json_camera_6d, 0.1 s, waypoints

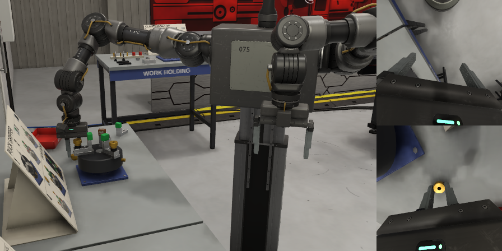R -437 108 1587, -1 95 33, -99 4 -14, 26. L 231 63 1029, -1 94 33, 97 9 -23, 110. Base. Camera 651, 1 -94 -33
{"right": {"position": [-0.437, 0.108, 1.587], "rotation": [0.148, 0.322, -0.935, -0.989, 0.042, -0.142], "gripper": 0.026}, "left": {"position": [0.231, 0.063, 1.029], "rotation": [0.248, -0.316, 0.916, 0.969, 0.089, -0.232], "gripper": 0.110}, "base": [0.000, 0.000, 0.000]}

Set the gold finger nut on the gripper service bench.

{"right": {"position": [-0.438, 0.110, 1.587], "rotation": [0.150, 0.322, -0.935, -0.989, 0.043, -0.144], "gripper": 0.033}, "left": {"position": [0.231, 0.063, 1.029], "rotation": [0.248, -0.316, 0.916, 0.969, 0.089, -0.232], "gripper": 0.110}, "base": [0.000, 0.000, 0.000]}
